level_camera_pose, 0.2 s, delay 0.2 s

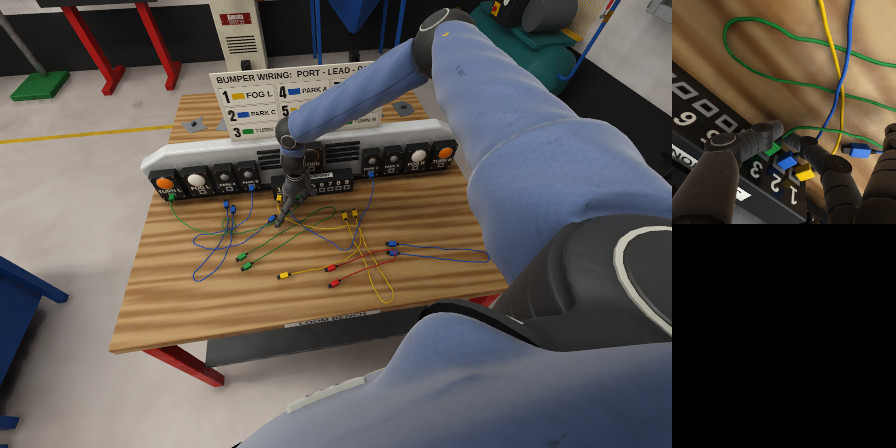R -140 855 753, -4 98 21, -66 14 -74, 58, tips 0 -12 177, 15 126 155, -15 11 178. Base. Head -30 53. Camera 1752, 0 80 60, 100 0 0
R465714438496598521434514426058t500500500i500500500m500500500 B500500500 E500500

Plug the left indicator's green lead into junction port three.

R464713443496598521434514426058t500499500
